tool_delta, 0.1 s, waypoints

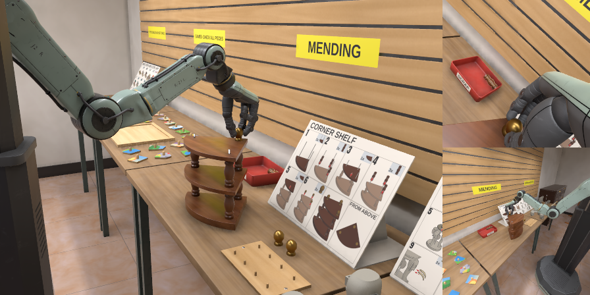R 51 327 1271, 0 100 1, 78 -1 62, 18, tips 18 36 148, 31 73 150, 7 74 149, -13 52 68. Base. Camera 576, 0 29 96, 100 0 0

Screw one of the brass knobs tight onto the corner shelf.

R499501499500500511484t507524492i498489496m500489496r500499500 B499500500
